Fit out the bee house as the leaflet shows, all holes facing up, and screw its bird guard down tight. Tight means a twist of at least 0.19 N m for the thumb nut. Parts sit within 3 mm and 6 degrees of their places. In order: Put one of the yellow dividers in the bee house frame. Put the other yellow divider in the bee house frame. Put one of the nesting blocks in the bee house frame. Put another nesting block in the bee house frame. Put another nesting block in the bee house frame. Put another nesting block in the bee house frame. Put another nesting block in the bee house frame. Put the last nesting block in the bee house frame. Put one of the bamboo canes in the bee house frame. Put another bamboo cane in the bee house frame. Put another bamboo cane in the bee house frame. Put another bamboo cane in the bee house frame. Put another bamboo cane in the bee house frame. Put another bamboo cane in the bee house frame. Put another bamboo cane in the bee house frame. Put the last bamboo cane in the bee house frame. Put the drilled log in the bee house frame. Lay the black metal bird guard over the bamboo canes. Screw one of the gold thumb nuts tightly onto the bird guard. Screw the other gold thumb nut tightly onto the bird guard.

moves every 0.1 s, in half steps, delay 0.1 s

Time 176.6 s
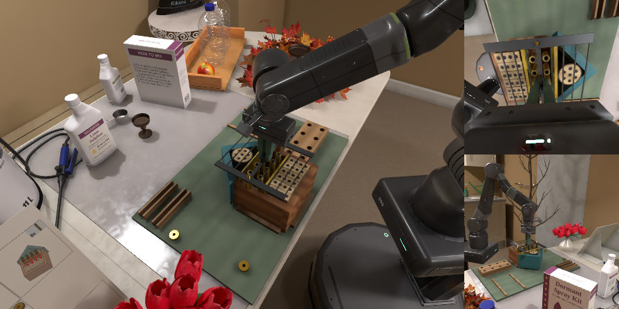C547 R521631370500600500418500557008e592516349

hold
R502500500500500500515
R502500500500500500513
hold
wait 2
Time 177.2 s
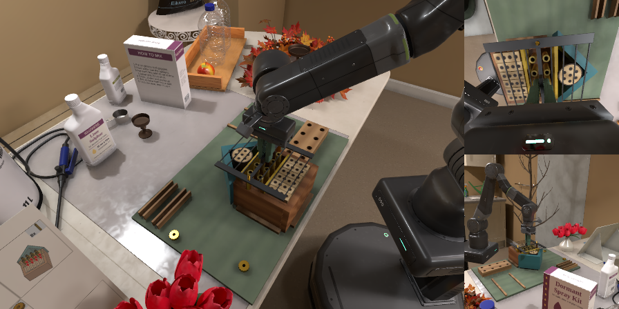C547 R521632370500600500418500557019e592516349

hold
R502490498
R502478496
R499464486500492500520
R495450466500478500500
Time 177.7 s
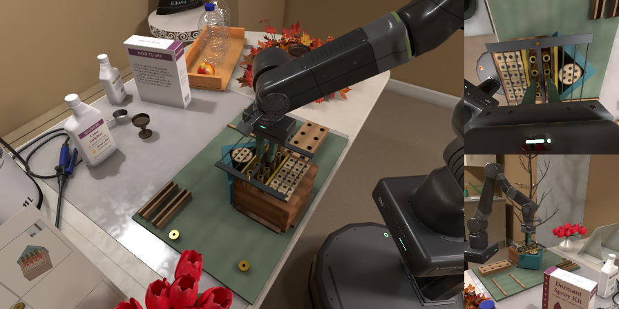C547 R521630369500600500418500557021e593516349

R488454436500460502500
R481478407500442500500
R476502389500432500500
R472518385498430500500
